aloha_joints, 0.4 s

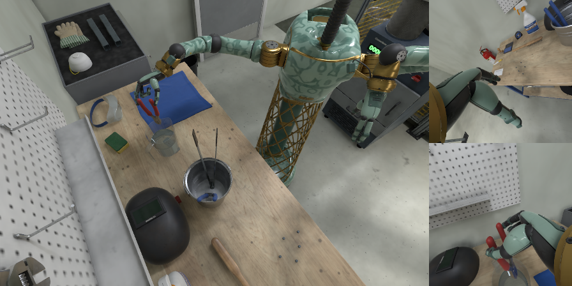R joints 92 97 111 80 70 50 -95, 414 -568 320, 83 16 -54, 19 -98 0, 31, tips 13 11 105, 14 70 106, 5 37 53. L joints 143 36 79 108 102 84 -109, 377 94 339, 0 0 -100, -100 0 0, 81, tips 13 10 103, 18 -89 104, 3 -89 105. Torso joints 780. Camera 857 -204 906, -49 -15 -86, -24 97 -3
[2.494, 0.629, 1.376, 1.893, 1.773, 1.473, -1.908, 1.00, 0.013, 0.010, 0.103, 0.018, -0.089, 0.104, 0.003, -0.089, 0.105, 1.610, 1.699, 1.942, 1.404, 1.218, 0.875, -1.660, 0.38, 0.013, 0.011, 0.105, 0.014, 0.070, 0.106, 0.005, 0.037, 0.053, 0.780]

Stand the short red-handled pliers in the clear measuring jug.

[2.497, 0.631, 1.377, 1.898, 1.775, 1.474, -1.905, 1.00, 0.013, 0.010, 0.103, 0.018, -0.089, 0.104, 0.003, -0.089, 0.105, 1.576, 1.804, 1.824, 1.485, 1.242, 0.656, -1.564, 0.19, 0.015, 0.034, 0.100, 0.015, 0.046, 0.102, 0.005, 0.037, 0.054, 0.780]
